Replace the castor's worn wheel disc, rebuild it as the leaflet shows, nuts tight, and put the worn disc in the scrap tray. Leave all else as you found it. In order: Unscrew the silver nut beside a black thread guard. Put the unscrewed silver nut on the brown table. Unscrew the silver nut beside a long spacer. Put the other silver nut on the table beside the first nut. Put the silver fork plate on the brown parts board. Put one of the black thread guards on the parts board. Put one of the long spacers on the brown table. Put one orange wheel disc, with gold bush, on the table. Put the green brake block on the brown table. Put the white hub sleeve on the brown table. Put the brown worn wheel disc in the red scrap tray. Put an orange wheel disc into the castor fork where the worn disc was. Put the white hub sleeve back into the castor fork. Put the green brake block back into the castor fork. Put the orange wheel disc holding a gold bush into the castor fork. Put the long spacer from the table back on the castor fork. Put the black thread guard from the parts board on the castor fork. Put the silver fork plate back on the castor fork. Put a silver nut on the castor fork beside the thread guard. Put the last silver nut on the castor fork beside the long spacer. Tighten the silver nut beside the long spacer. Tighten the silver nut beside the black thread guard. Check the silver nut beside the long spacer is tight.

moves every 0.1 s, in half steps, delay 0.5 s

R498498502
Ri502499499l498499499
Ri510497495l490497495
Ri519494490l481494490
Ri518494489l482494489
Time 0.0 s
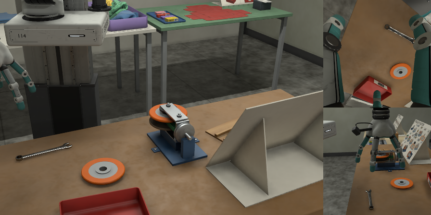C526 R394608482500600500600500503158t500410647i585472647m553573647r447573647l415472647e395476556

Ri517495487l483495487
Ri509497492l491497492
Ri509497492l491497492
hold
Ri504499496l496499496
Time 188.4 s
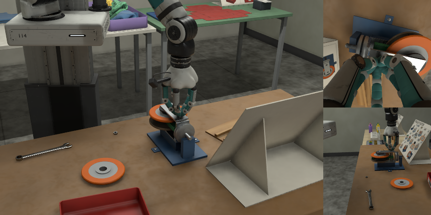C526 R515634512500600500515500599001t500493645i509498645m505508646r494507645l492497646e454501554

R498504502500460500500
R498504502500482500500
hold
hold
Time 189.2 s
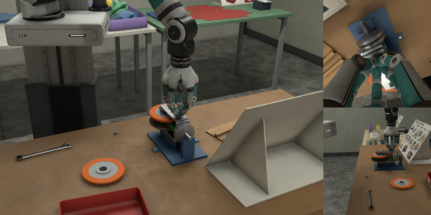C526 R515634512500600500443501582001t500493645i509498645m505508646r494507645l492497646e454501554

hold
Rt500499499i499499498m499498497r501499498l502501497
Rt500489502i508497501m505506500r496507501l492498500
Rt500484502i514495502m509511501r492512502l486496501
Rt500486502m509511502l487496502
Ri508497501l491497501
Rt500497500i504498501
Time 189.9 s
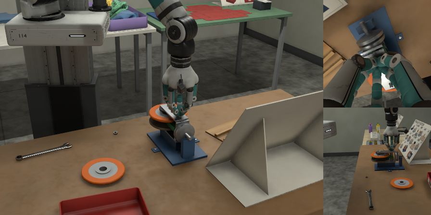C526 R515634512500600500443500582001t500493645i509498645m505508646r494507645l492497646e454501555

hold
R498498502500504500500
R498500502500522500500
R498504502500546500500
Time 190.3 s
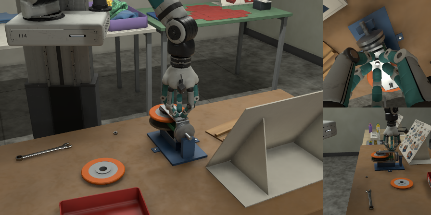C526 R516634512500600500443500582028t500477647i521494646m513518646r487518647l480493647e454501554

R498502502500574500500
R498498502500596500500
R498496502500604500500
R498496502500606500500
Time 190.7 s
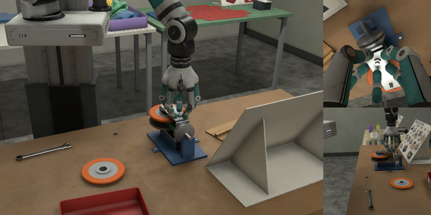C526 R516634512500600500445500584032t500476647i523492647m514520647r486519647l477493647e454501554

R498498502500608500500
R498498502500608500500
R498498502500608500500
R498498502500608498500
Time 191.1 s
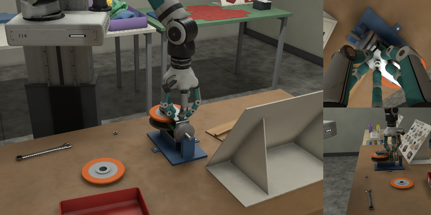C526 R515635512500600500501500600032t500476647i523492647m514520647r486519647l477493647e454502554

R498498502500608498500
R498498502500608500500
R498498502500608500500
R497498504500606500500
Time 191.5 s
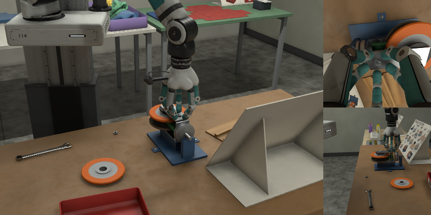C526 R515634512500600500572500569032t500476647i523492647m514520647r486519647l477493647e454502554

R498498502500606500500
R498498502500608500500
R498498502500608500500
R498498502500608498500
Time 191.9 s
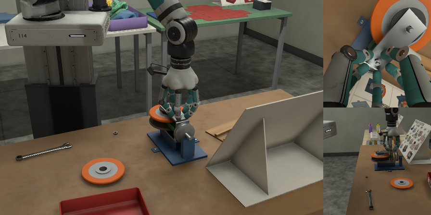C526 R515635512500600500600500496032t500476647i523492647m514520647r486519647l477493647e454502554

R498498502500608498500
R497498504500608500500
R497500504500606500500
R498500502500606500500
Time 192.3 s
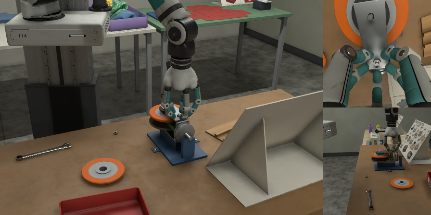C526 R515635512500600500567500426032t500476647i523492647m514520647r486519647l477493647e454502554

R498498502500608500500
R498498502500608500500
R498498502500608498500
R498496502498608498500
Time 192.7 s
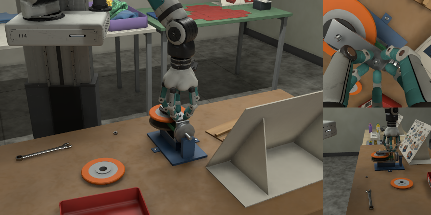C526 R516635512500600500493500400032t500476647i523492647m514520647r486519647l477493647e454502554

R496496501500608500500
R498498502500604500500
R498498502500584500500
R497496504500560500500
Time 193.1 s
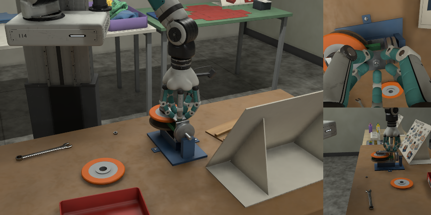C526 R516635512500600500424500435032t500476647i523492647m514520647r486519647l477493647e454502554

R495496503500534500500
hold
R498498502
hold
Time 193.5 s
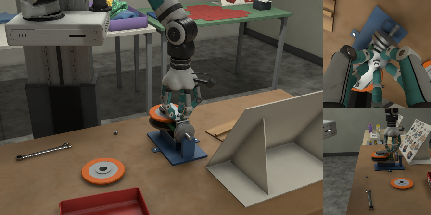C526 R515635511500600500400500507032t500476647i523492647m514520647r486519647l477493647e454502554

Rt500502500i498501500m499499500r501498500l502500500
Rt500505500i495502500m497496500r503496500l505501500
Rt500505500i495502500r503495500
Rt500505500i495502500m497496500r503495500l505502500
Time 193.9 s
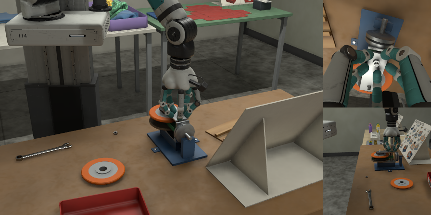C526 R515635512500600500404500528032t500476647i523492647m514520647r486519647l477493647e454502554

Rt500505500i494502500m497496500r503495500l505502500
Rt500505500i494502500m497496500r504495500l505502500
Rt500505500i494502500m496495500r504495500l505502500
Rt500505500i494502500m496495500r504495500l505502500
Rt500502500i494502500m496495500r501499499l506502500
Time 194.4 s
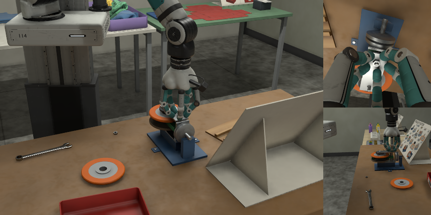C526 R515635512500600500404500527023t500481647i519494647m512516647r489515647l481493647e454502554

R498500502t500500499i498500499m496495499l501500499
R498502502t500505498i493502496m497496497r505493496l505502497
Rt500508496i489504493m495492494r508489494l510503494
R498500502500496500500t500509496i488504493m494491493r509489493l512504493
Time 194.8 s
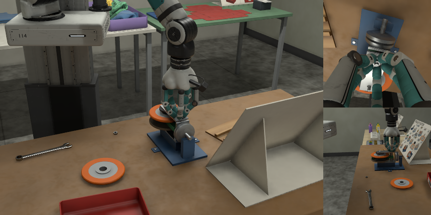C526 R515635512500600500404500527012t500486647i513496648m509512647r492511648l486495647e454502554

R498502502500478500500r508489493
R498504502500456500500t500506497i490503494m495494496r507491494l509503495
R498504502500440500500
R498504502500432500500t500504497i491502494m497494496r506493495l506503496
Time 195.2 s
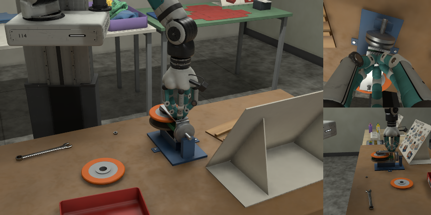C526 R515635512500600500404500527009t500488647i511496648m507510647r492510648l487496647e454502554

R498502502500428500500i491502495m497494496l507503496
R498502502500428500500
R498502502500428500500r506493495
R498502502500428500500
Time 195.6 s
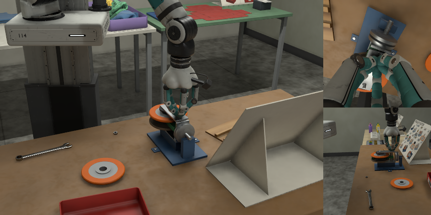C526 R515634512500600500400500500002t500491646i509498646m504507645r494507646l491496645e454502554

R498502502500426500500
R496502501500426500500
R496502501500428500500
R498500502500428500500
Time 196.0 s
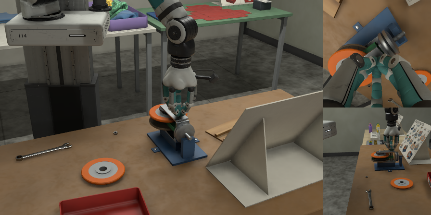C526 R515634512500600500414500450001t500491645i508497646m504507645r494507646l491496645e454501554

R498502502500426500500l507504496
R498502502500426500500
R496502501500428500500
R496502501500428500500
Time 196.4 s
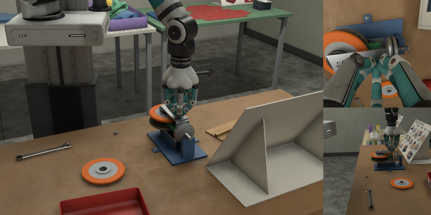C526 R515634512500600500451500413001t500491645i508498646m504507645r494506646l491496645e454501554

R496502501500428500500
R496502501500428500500
R496502501500428500500
R496502501500428500500
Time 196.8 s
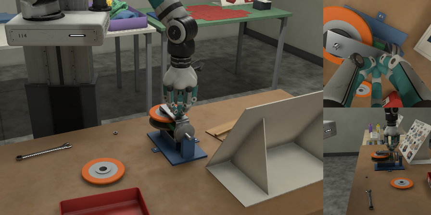C526 R515634512500600500503500400001t500491645i508498646m504507645r494506646l491496646e454501554

R496500501500426500500
R496502501498426502500
R496502501498428502500
R496502501500428500500
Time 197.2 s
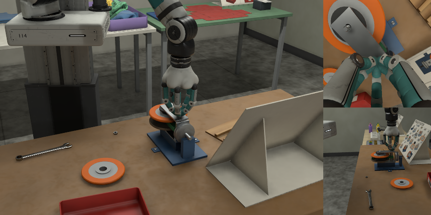C526 R515634512501600500553500415001t500491645i508498646m504507645r494506646l491496645e453501554

R496502501500428500500
R496502501500428500500
R496502501500428502500
R496502499500428502500
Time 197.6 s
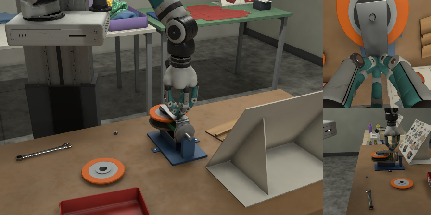C526 R515634512500600499589499454001t500492645i508498646m505507645r494506646l492496645e454501555

R496502499500428500500
R496502499500428500500
R496502499498428500500
R496502501498428500500
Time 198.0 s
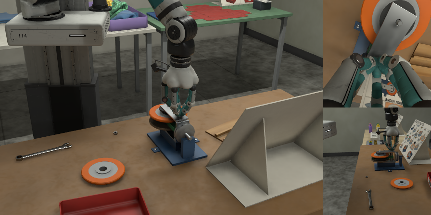C526 R515634512500600500600500506001t500492645i508498646m505507645r495506646l492497645e454501554

R496502499500428500500
R496500499500428500500
R496502499498428500500
R496502499498428500500
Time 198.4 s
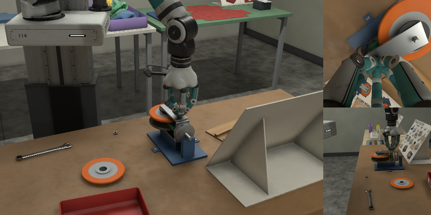C526 R515634512500600500583500555001t500492644i508498646m505507645r495506646l492497645e454501554

R496502499500426500500
R496502499500428500500
R496500499498428500500
R496502499498428500500
